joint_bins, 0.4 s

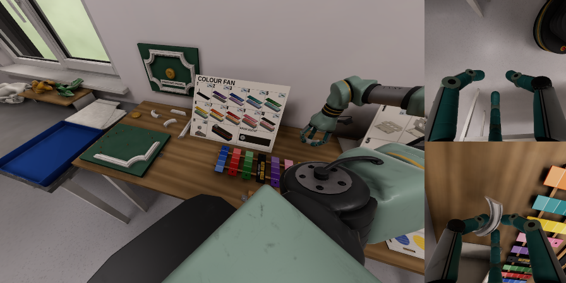R joints 63 119 -84 100 -103 83 29, 146 -669 75, 0 0 -100, -28 96 0, 25, tips 0 -21 147, 17 10 146, -18 11 146. L joints 90 61 -93 75 -122 104 -141, 524 481 72, 0 0 -100, -54 -84 0, 45, tips 0 30 147, 26 -15 146, -26 -15 146. Torso joints 305. Base. Head -39 47. Camera 85 -51 540, 53 -43 -73, -63 -78 0

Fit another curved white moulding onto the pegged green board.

127 134 140 176 115 133 172 18 128 128 128 128 128 128 128 128 128 128 128 128 128 128 128 128 81 128 128 128 128 128 128 128 128 128 128 128 128 128 128 128
